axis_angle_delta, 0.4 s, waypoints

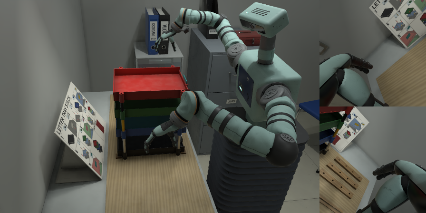R 428 -349 365, 0 0 -100, 100 -1 0, 81, tips 13 -11 103, 18 89 104, 3 90 106. L 497 337 263, 0 -1 -100, -99 -17 0, 81, tips 13 10 103, 17 -89 104, 3 -90 105. Base. Camera 564 1072 888, -7 -85 -53, -100 6 3

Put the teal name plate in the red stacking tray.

right position: 0.5 -2.4 -1.1; rotation: -0.78 -0.38 -0.50 0.2; thumb: 0.0 0.0 0.1; index: 0.0 -0.1 0.0; middle: 0.0 0.0 0.0
left position: 0.0 0.0 0.0; thumb: 0.0 0.0 0.0; index: 0.0 0.0 0.0; middle: 0.0 0.0 0.0
base: 0.0 0.0 0.0
